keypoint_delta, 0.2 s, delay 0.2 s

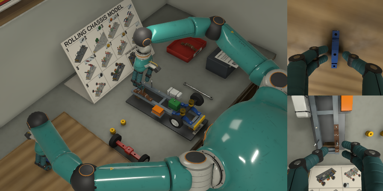R -13 1174 1139, 0 100 0, -62 0 -79, 28, tips 0 -23 146, 12 22 147, -12 22 147. L -365 1287 838, 0 100 0, 49 0 87, 30, tips 0 24 145, 12 -22 146, -12 -23 146. Base. Camera 1315, -1 74 67, 100 1 0

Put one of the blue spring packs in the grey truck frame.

R498507497503499503497499496t500501500m500500500 L500500500t500500500i500500500m500500500 B500500500
